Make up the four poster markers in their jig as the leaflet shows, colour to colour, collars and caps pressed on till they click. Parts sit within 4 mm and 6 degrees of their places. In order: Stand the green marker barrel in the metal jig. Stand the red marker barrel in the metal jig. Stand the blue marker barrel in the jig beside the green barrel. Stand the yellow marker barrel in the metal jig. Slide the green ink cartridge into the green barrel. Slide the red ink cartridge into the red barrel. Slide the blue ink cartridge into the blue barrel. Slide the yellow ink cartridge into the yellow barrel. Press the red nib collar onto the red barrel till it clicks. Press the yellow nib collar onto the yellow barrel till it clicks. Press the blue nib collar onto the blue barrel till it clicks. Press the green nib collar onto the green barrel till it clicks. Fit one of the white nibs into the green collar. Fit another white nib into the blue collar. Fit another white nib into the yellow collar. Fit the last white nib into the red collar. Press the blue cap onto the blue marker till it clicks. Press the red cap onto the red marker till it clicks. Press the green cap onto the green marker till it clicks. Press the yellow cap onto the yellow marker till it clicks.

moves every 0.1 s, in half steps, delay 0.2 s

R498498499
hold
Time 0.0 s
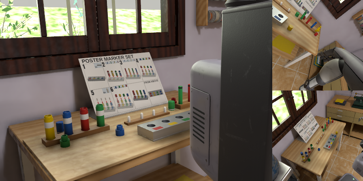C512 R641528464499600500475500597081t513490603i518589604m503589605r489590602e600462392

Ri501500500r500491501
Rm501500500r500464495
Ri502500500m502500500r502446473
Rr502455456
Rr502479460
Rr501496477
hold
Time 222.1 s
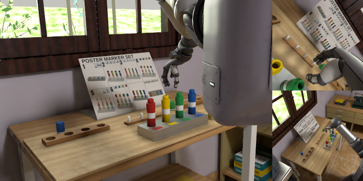C512 R532547499500600500445500584033t512516604i520562605m506562605r491534555e515455435

Rt501507499i500496499m500497499
R497498501t500499501i500501501m500501501
Rt500507499i500497500m500497500r500500499
Rt500497501i500501501m500501501r500500501
hold
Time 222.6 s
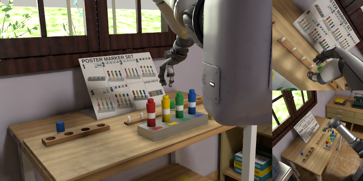C512 R529547503500600500447500585027t513520604i520560605m506560605r491534555e514457436

R496500503t500497501i500501500m500500501
R490504511
R479512523500502500500m500499500
R470518536
R462526550502504501500
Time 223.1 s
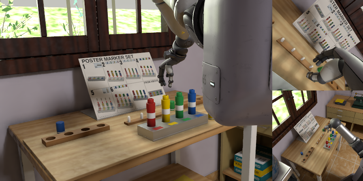C512 R528548504500600500447500585028t513519605i520560605m506560606r491534556e514457436

R455534560502506501500
R453546564502506501500
R455562556500506500500
R464572542500506500500
R476576524502506501500
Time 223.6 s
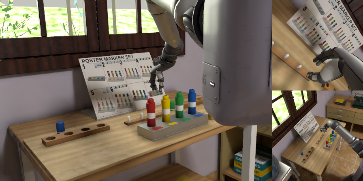C512 R519555516499600500450500586028t513519605i520560605m506559605r491534556e515465441

R489570512
R497560505
R502548501
R503534499
R504522497
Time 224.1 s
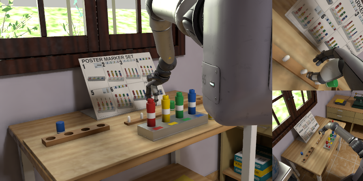C512 R515570521499600500452500588028t513519605i520560605m506559605r491534556e520477446

hold
hold
hold
hold
R499504497t500504499i500499500m500498500r500500499
R500512496t500508498i500497499m500496499r500500498
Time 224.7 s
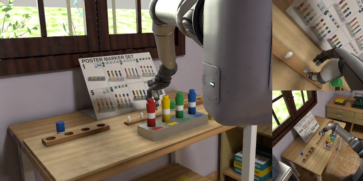C512 R516575521499600500452499588028t513519605i520560605m506559605r491534556e522480448

R500518496t500503500i500499500m500499500r500500499
R502522496501500498500t500499500i500499500
R501520498r500500501
R501516498
hold
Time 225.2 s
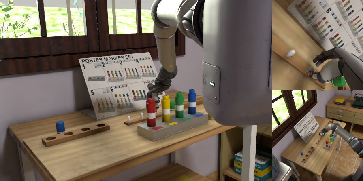C512 R516578521499600500452500588022t513524604i520558605m506557605r491534555e524482449

Rt500499500
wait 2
Rt500504500i500496500m500495500
hold
Ri500496500m500495500
Rt500503500i500495500m500495500
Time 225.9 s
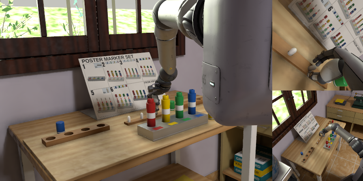C512 R516580521500600500452500588024t513521604i520558605m506558605r491534555e525484449

Rt500503500m500495500
Rt500503500i500495500m500495500
Rt500503500i500495500m500494500
Rt500503500i500495500m500494500
Rt499500500i500495500m500494500
